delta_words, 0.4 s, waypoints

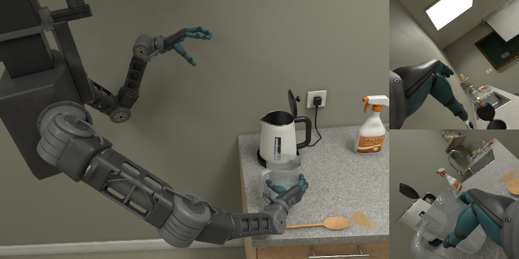R 222 790 808, -8 18 98, 100 0 8, 96, tips 11 -8 123, 20 111 120, 3 110 122, -13 108 120. L -27 367 1080, 81 57 -11, -56 82 8, 96, tips 15 12 123, 21 -106 124, 4 -106 125, -13 -107 122. Base. Camera 890, -7 55 83, 99 13 0

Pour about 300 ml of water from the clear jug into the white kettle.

R left 32 up 63 away 21 ccw 1 close 8t506537504i501477507m501482504r500487503 L right 0 B500500500
